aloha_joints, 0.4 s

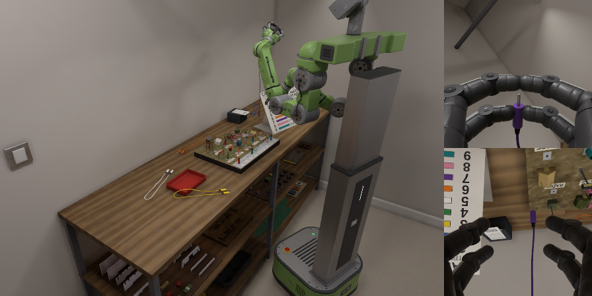R joints -27 -28 75 78 27 -111 -42, 527 -13 254, 56 12 -82, -21 98 0, 60, tips 18 -38 147, 18 38 146, -18 38 147, -18 -38 147. L joints -4 0 74 75 88 -65 37, 557 -28 702, 47 -81 35, -55 -58 -61, 0, tips 18 7 129, 18 -4 129, -18 -10 129, -18 12 130. Torso joints 823. Base. Camera -827 1318 921, 73 -51 -47, -57 -82 0
[-0.067, 0.006, 1.296, 1.311, 1.540, -1.142, 0.643, 0.00, 0.018, 0.007, 0.129, 0.018, -0.004, 0.129, -0.018, -0.010, 0.129, -0.018, 0.012, 0.130, -0.468, -0.486, 1.309, 1.366, 0.480, -1.934, -0.736, 0.48, 0.018, -0.038, 0.147, 0.018, 0.038, 0.146, -0.018, 0.038, 0.147, -0.018, -0.038, 0.147, 0.823, 0.000, 0.000, 0.000]

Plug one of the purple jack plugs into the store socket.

[-0.068, 0.009, 1.295, 1.308, 1.539, -1.140, 0.641, 0.00, 0.018, 0.001, 0.125, 0.018, 0.006, 0.123, -0.018, -0.001, 0.124, -0.018, 0.002, 0.124, -0.465, -0.484, 1.308, 1.365, 0.481, -1.932, -0.738, 0.48, 0.018, -0.038, 0.147, 0.018, 0.038, 0.146, -0.018, 0.038, 0.147, -0.018, -0.038, 0.147, 0.823, -0.010, 0.004, 0.137]
